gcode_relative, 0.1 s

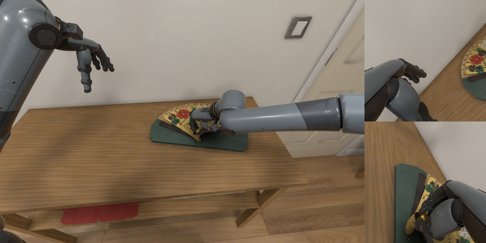R 583 8 81, 2 -1 -100, 56 83 1, 9, tips 22 37 123, 25 64 125, 6 61 124, -13 40 67. L 516 319 345, 0 0 -100, -100 0 0, 96, tips 17 13 122, 29 -106 123, 6 -107 125, -18 -107 121. Base. Head 8 45. Camera 131 12 587, 70 10 -71, 14 -99 0

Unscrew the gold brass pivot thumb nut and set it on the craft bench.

T1 G91 G1 X0.7 Y-0.3 Z0.2 A-0.2 B0.0 C5.0 S0.0
